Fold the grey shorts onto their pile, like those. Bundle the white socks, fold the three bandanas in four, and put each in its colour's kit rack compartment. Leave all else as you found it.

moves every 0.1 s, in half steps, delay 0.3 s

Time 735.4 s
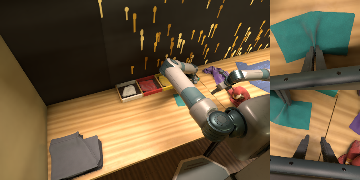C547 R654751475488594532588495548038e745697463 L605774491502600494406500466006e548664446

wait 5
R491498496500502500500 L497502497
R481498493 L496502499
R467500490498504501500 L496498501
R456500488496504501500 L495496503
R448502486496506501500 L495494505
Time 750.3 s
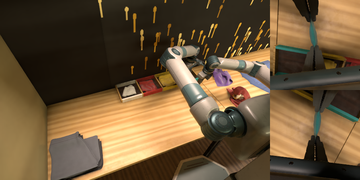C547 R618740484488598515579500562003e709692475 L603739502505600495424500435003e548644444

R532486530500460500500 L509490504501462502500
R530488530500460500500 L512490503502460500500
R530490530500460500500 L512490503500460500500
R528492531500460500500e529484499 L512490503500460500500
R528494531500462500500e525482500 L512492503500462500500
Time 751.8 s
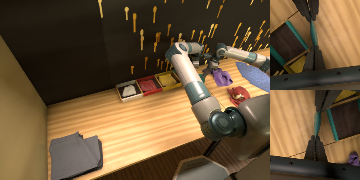C547 R635735503483599501509500600003e726682474 L611735506506600499493500400003e555637445

R515496532500464498500 L521496499500464500500e529492507
R514496528500466500500 L519496498500466500500
R511498523502472500500 L515498497500472500500
R508498516502478500500 L511498496500478500500
R506498510
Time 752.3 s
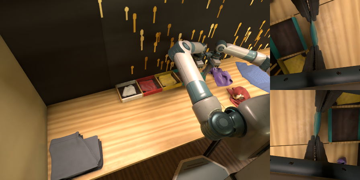C547 R639735511484599497480500598003e725680475 L615734506505600501521500402003e560634446

hold
R500498500
R498498500500498500500
hold
R499498498
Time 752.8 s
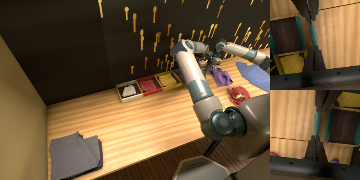C547 R641735514485599496469499595003e725680475 L617734506505600502532500405003e561634446

hold
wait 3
R498502501502500500500 L498502500504500501500
R497508505506500501500 L497508503506500501500
R493518511510500502500 L494516509512500503500
R492526517516500504500 L492522515516500504500
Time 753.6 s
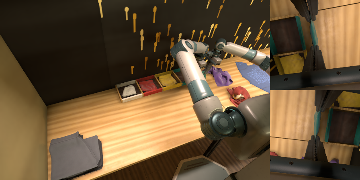C547 R641735514485599495468499595003e724680475 L617734506505600502532500405003e561634446

R491532521519500505500 L489526520519500507500e501512502
R490534526523500505500 L488528524521500507500e497524505
R489534530523500505500 L489530530523500505500e497526505
R486534534523500505500 L486530534523500505500e492532506
R483536537521500505500 L485532538521500505500e494542509
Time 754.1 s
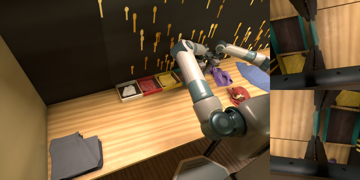C547 R640739517483599502468493595003e725682474 L616738509503600509532508406003e561634446

R483534539519500505500 L482532541519500505500e496544509
R480534543516500504500 L481532547516500504500
R479532544512500503500 L480532551512500503500
R481528547510500502500 L479532553510500502500
R482526549507500504500 L479532553508500502500
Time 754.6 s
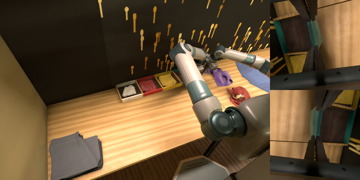C547 R637746524480597516469478592003e726686473 L614744516499597523531522408003e560639447

R483528545507500504500 L481532553508500502500
R483530545 L482534551507500504500
R484532543508500502500 L482536549
R484534543 L481538547508500502500
R484534541508500502500 L480538549e529554509
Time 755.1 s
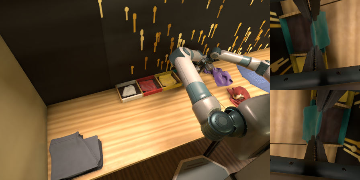C547 R634752533478595522469472591003e721690474 L610751526497596529531528409003e562648449

R484534541 L480538549508498502500e531556507
R484532543506500501500 L480536551
R485532548 L480534549
R482530549506500501500 L480534549504500501500
R482528549 L480532549506500501500
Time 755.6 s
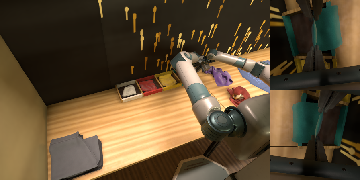C547 R631759542476594525469469590003e715693474 L607759537496595532531532410003e566657450

R483526547506500501500 L481530547
R482520543 L484524543506500501500
R485516536 L487518536
R487510528504500501500 L490512526504500501500
L492506515
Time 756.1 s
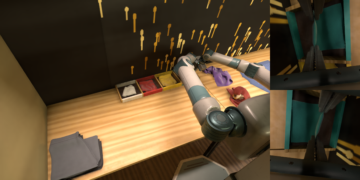C547 R627766552476593527469466589003e705695474 L603766547495594534531534411003e573670451

R498500508
hold
R499498498
hold
hold
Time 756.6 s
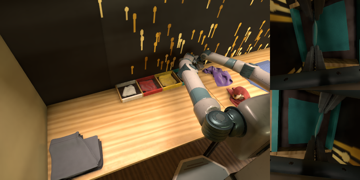C547 R625768558475593528470465589003e698695474 L601769553495593536530536412003e580678451

hold
hold
R499496496 L500496490
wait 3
L497496493
hold
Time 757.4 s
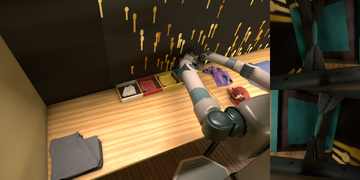C547 R625769558475593528470465588003e697695474 L601769553495593536530536412003e580677451

hold
R500494500500500500516 L496494499500500500516
R499494504 L496494501
R496492507 L495492505
R494494507 L495494503
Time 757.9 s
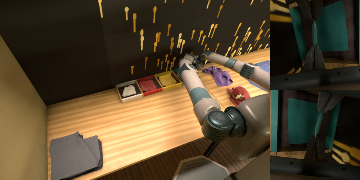C547 R625769558475593528470465588003e697695474 L601769552495593536530536412004e579677451

R497494505
R498494501 L499494498502500500500
R500488502504502501500 L499488498504500501500
R498480501508502502500 L498482500507500504500
R499470506512502503500 L495472503511500505500
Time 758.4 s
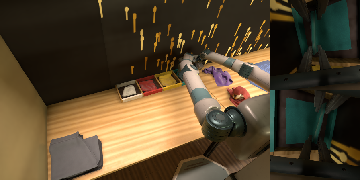C547 R625768560475593528470465589019e695694474 L601768554495593536530535412019e583679451

R499462506514500503500e526490502 L495464503513500505500
R498454508516500504500e525486506 L496452501514500503500
R496446507515500506500 L495444497514500503500
R499442504 L497440493
R502442499 L496440489508502502500
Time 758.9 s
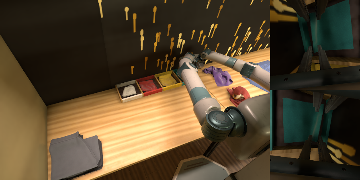C547 R624764561474590534471459587019e698694474 L600765556492591541529541414019e579675451

R509446490501498502500 L498442481
R514448483500498502500 L498444475500502498500
R518452477 L498446467
R522454474498500501500 L497450462
R523458472496498501500 L493454459497500497500
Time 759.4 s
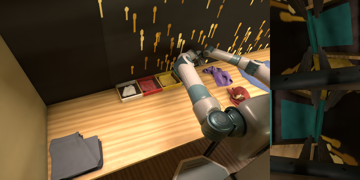C547 R625753562472588539472454584019e704690475 L600754555491588547528547416019e571663451

R525460471496498501505 L494458457497500497506
R528462470494498501500 L492460457495500495500
R530464470 L490462455
R532464468494500499500 L487466450495502497500
R536466467 L486470445
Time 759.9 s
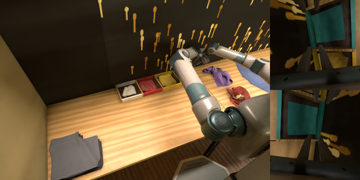C547 R629745557471588537471455585024e713687476 L599745548493589545529545416025e562653449

R539470466496500499500 L486474447495502497500
R538476468496500501506 L485476449497500497505
R531482472496498501500 L490482456497500497500
R524486477e523490497 L490488465e481484492
R516490485
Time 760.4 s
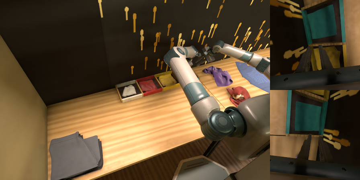C547 R636739551471589535471457586026e722684475 L597739539495590543529543414026e553645446

L495496486498500500500
hold
hold
hold
hold
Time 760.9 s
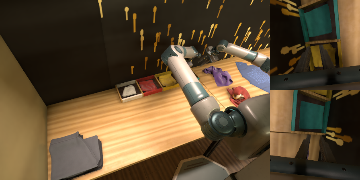C547 R640737548470590533471459586030e728683474 L595737534496591542529541414030e549641444

hold
L500498500
hold
hold
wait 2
R505492487499500498500 L493492484
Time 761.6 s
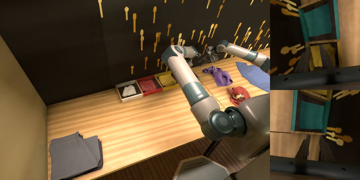C547 R640737548470590533471459586030e728682474 L595737534496591542529541414030e549641444

R512486476499502498508 L486484470498500500508
R524474460497502497500 L477474447
R533466446497502495514 L471466430496500499506
R540458433495500495500 L465460412494500499500e440454459
R544456424496500493507 L459458402492500498507e437450454
R548458419494502492500 L457460395492500498500e432450447
